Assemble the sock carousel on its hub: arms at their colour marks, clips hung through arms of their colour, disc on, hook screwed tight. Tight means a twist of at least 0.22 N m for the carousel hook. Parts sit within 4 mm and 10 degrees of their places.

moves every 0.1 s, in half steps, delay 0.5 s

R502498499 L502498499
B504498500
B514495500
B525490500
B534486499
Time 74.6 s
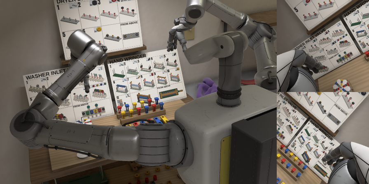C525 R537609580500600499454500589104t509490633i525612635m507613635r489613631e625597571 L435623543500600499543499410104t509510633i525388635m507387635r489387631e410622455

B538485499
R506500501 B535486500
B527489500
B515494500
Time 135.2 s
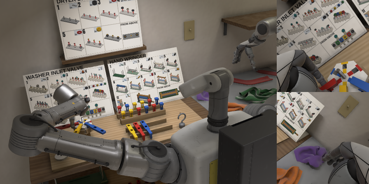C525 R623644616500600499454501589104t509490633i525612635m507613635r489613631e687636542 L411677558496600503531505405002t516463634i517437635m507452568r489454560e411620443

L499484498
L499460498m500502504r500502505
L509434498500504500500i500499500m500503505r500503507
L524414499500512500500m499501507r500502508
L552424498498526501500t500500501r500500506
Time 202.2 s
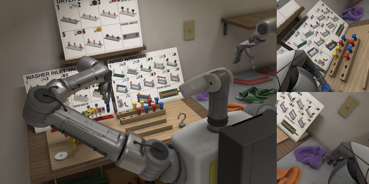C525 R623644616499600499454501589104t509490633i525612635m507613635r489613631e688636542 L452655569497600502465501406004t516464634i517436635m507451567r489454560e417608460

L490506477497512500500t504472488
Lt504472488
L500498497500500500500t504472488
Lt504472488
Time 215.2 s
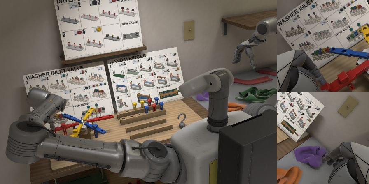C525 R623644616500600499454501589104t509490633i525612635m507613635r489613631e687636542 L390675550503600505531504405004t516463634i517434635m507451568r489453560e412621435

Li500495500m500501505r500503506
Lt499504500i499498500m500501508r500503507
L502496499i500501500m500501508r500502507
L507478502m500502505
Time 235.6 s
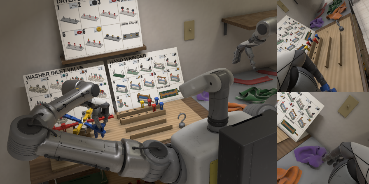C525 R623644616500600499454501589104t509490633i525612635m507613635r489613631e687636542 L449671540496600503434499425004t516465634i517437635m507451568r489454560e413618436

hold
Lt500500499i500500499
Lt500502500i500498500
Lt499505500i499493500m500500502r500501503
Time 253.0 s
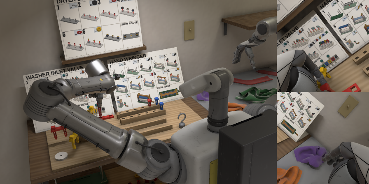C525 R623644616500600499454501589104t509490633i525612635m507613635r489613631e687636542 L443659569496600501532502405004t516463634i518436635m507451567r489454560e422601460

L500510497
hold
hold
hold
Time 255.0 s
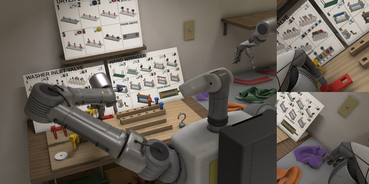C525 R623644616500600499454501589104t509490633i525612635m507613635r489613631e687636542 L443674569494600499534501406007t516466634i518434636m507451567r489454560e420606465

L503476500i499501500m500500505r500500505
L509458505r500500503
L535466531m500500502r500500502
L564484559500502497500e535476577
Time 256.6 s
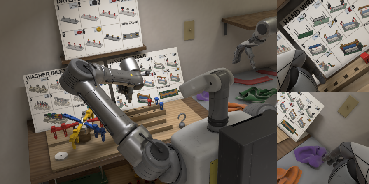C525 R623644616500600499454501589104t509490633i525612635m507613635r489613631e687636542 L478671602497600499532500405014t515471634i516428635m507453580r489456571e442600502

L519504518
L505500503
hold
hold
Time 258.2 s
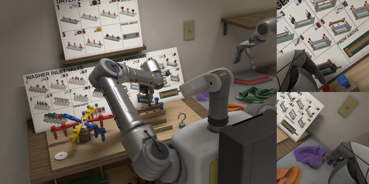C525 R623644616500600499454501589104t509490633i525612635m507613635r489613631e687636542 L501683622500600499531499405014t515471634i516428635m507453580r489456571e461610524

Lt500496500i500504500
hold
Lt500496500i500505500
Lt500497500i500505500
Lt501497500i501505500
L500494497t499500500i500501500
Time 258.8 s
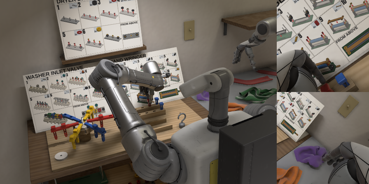C525 R623644616500600499454501589104t509490633i525612635m507613635r489613631e687636542 L502684622500600499531499405014t515471634i516429635m507453580r489456571e461611525

L499476496t501489497i502511496m500500499r500500498
L499452496t502477492i504522491m500500496r500500497
L495424494t503470488i505528487r500500497
L487408487t503471488m500500497r500500497e504460476
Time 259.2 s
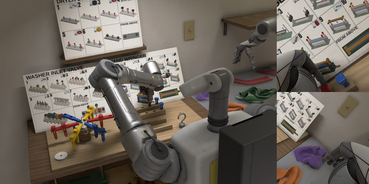C525 R623644616500600499454501589104t509490633i525612635m507613635r489613631e687636542 L502684622500600499531499405007t516466634i517434636m507453580r489456571e461611525

L470420465501500502500t503471488i504528487m500500497r500500497e486456460
L451440441t503471488m500500497r500500497e462460446
L439458429500500503500t503472488m500500497r500499497
L433466428t503471488m500500497r500499497
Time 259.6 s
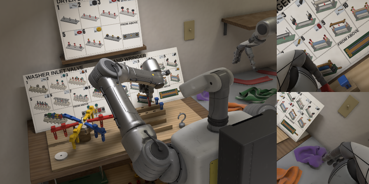C525 R623644616500600499454501589104t509490633i525612635m507613635r489613631e687636542 L501680622500600499531500405004t516465634i518436635m507453578r489456569e461609524

L430478428t503472488m500500497r500499497
L429484429498500501500t503472488m500500497r500499497e444490432
L429490429500500503500t503472488m500499497e450492430
L432494429t504472488r500499499e451498431
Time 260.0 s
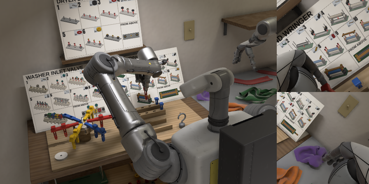C525 R623644616499600499454501589104t509490633i525612635m507613635r489613631e687636542 L496664615499600500531501405003t516464634i518436635m507453574r489456566e457599514

L433496428500500503500t504472488e452504429
L433496425t504472488i505529486e455506426
L435500427t504472488e458510427
L438502431498500501500t504472488
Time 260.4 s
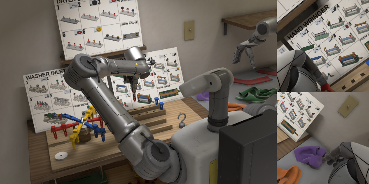C525 R623644616499600499454501589104t509490633i525612635m507613635r489613631e687636542 L481658600498600501531501405003t516464633i518436635m507453570r489455562e443595499

L451508444t504472488
L463510460498500501500t504472488
L480508478t504472488
Lt504472488
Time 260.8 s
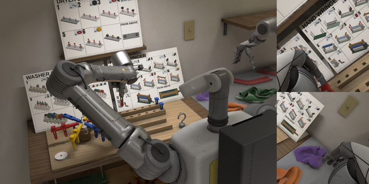C525 R623644616499600499454501589104t509490633i525612635m507613635r489613631e687636542 L466657586496600502530503405004t516464633i517436635m507452568r489454560e432596482

Lt504472488
Lt504472488
Lt504472488
Lt504472488
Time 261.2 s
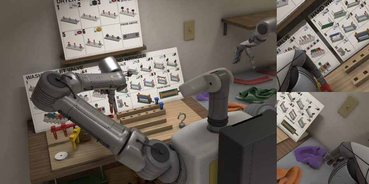C525 R623644616499600499454501589104t509490633i525612635m507613635r489613631e687636542 L456658574496600502530503405004t516464633i517436635m507452568r489454561e425599469

L498498497t504472488
Lt504472488
L498498497t504472488
Lt504472488
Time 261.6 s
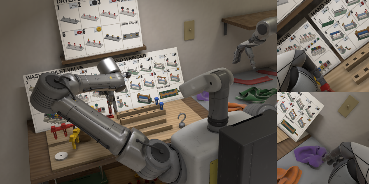C525 R623644616500600499454501589104t509490633i525612635m507613635r489613631e687636542 L455659573495600501530503405004t516464633i517436635m507452568r489454561e425599468

Lt504472488
Lt504472488
L500500497t504472488
L500502497499500498500t504472488
L499506496t504472488
L499510496t504472488
L499510496t504472488
L500510497t504472488
L499510498t504472488
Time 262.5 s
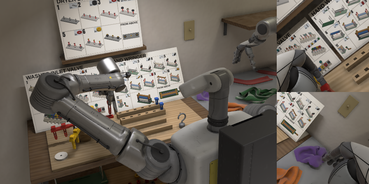C525 R623644616500600499454501589104t509490633i525612635m507613635r489613631e687636542 L455659573495600501530503405004t516464633i517436635m507452568r489454561e425599468

L498510497t504472488
L499506496t504472488
L499502496t504472488
Lt504472488
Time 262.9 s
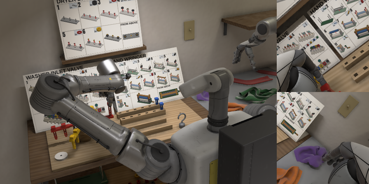C525 R623644616500600499454501589104t509490633i525612635m507613635r489613631e687636542 L455661573496600500530502405004t516464633i517436635m507452568r489454561e424600468

Lt504472488
Lt504472488
L498514497t504472488
L498540497t504472488e494512512
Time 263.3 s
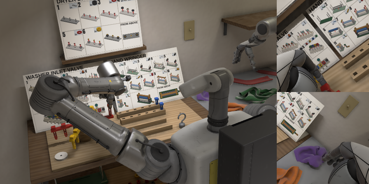C525 R623644616500600499454501589104t509490633i525612635m507613635r489613631e687636542 L455663573496600500530502405004t516464633i517436635m507452568r489454561e424601469

L496552495t504472488e493516513
L495542497t504472488
L495528497t504472488
L499516496t504472488
L499508496t502485495i503515494
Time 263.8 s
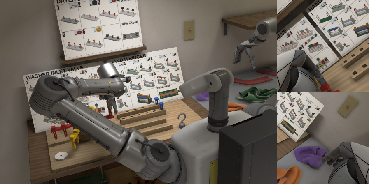C525 R623644616499600499454501589104t509490633i525612635m507613635r489613631e687636542 L454666573496600500530502405004t516464633i517436635m507452568r489454560e423602469

Lt500501500i500501500
Li500499500
hold
Lt500500499i500500499
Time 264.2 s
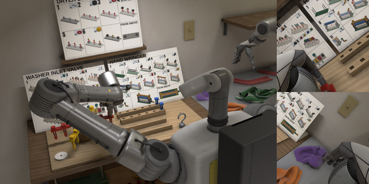C525 R623644616500600499454501589104t509490633i525612635m507613635r489613631e687636542 L454674573496600500530502405004t516464633i517436635m507452568r489454561e422605471

Li500499500
Lt499504500i499495500m500500501
Lt499505501i499494500m500502504r500502505
Lt499504501i499496500m500501508r500503507
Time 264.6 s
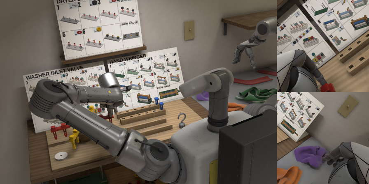C525 R623644616499600499454501589104t509490633i525612635m507613635r489613631e687636542 L454675573496600500530502405007t516466634i517434635m507452568r489454561e421605471

Li500499500m499500506r500502507
L507494502t500500501m499500503r500500505
L517482509t500499500m500500502r500500504
L540480522m500500502
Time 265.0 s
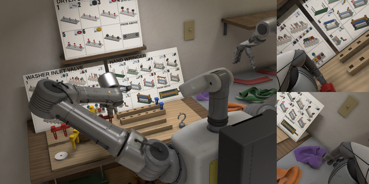C525 R623644616500600499454501589104t509490633i525612635m507613635r489613631e687636542 L454675573496600500530502405011t516468633i516431635m507452569r489454561e421605471

L568488535499500498500m500500502
L584498546m500500502e545480579
L587504549m500500502e551482582
L586504547502500499500m500500502e552490579
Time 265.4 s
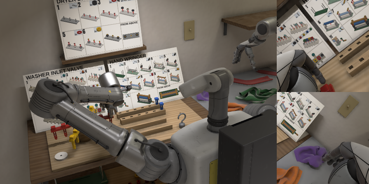C525 R623644616500600499454501589104t509490633i525612635m507613635r489613631e687636542 L455674573496600500530502405014t515471635i516428635m507453575r489456569e421605471

L583504544m500499502e552496576
L581504545500498497500e555498574
L583506547e560500573
L583506547502500499500e560504570
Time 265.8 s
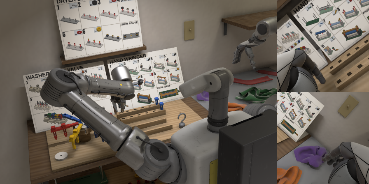C525 R623644616500600499454501589104t509490633i525612635m507613635r489613631e687636542 L469672582496600499530501405013t515470634i516428635m507454578r489457571e428601483

L584506548e563508567
L584508548502500499500e568512566
L585508550502500496500e572516563
L576508545
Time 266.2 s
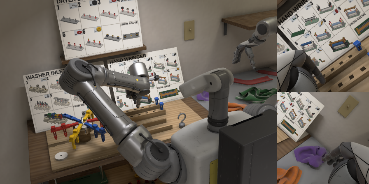C525 R623644616500600499454501589104t509490633i525612635m507613635r489613631e687636542 L488674592498600499531500405013t515470634i516428635m507453580r489457571e440599499

L555508531
L531506517
L511502504
hold
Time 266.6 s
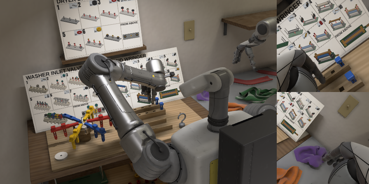C525 R623644616500600499454501589104t509490633i525612635m507613635r489613631e687636542 L506676603499600499531499405013t515470634i516428635m507453580r489457571e455600514

hold
hold
L499514498
L497528500
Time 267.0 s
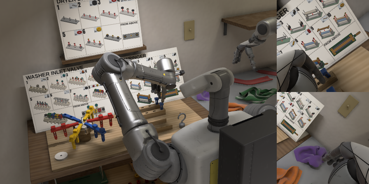C525 R623644616500600499454501589104t509490633i525612635m507613635r489613631e687636542 L517678610499600499531499405013t515470634i516428635m507453580r489457571e465603522

L497528500
L497520500
L499514498
L499508498
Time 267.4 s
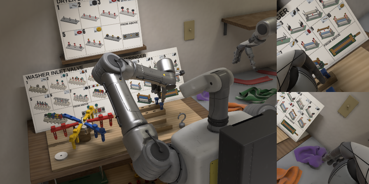C525 R623644616500600499454501589104t509490633i525612635m507613635r489613631e687636542 L517678610500600500531500405013t515470634i516428635m507453580r489457571e465603522

L499504498
hold
hold
Lt500499500i500501500
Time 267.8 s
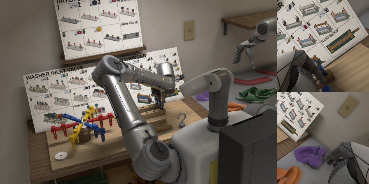C525 R623644616500600499454501589104t509490633i525612635m507613635r489613631e687636542 L517684610500600500531500405013t515470634i516428635m507453580r489457571e465607524

Lt501496500i500504500
Li500504500
Lt500496500i500505500
Lt500497500i500505500
Lt501497500i501505500
L499494496t500496499i501505499
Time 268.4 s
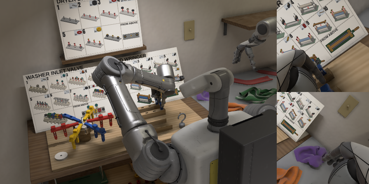C525 R623644616500600499454501589104t509490633i525612635m507613635r489613631e687636542 L517685610500600500531500405013t515470634i516428635m507453580r489457571e465608525

L499474496t502484494i503515494m500500497r500499498e508484494
L499448496t503473489i505525488r500500497
L499420496t503470488i505528487m500500496r500500497
L492406493t503471488m500500497r500500497
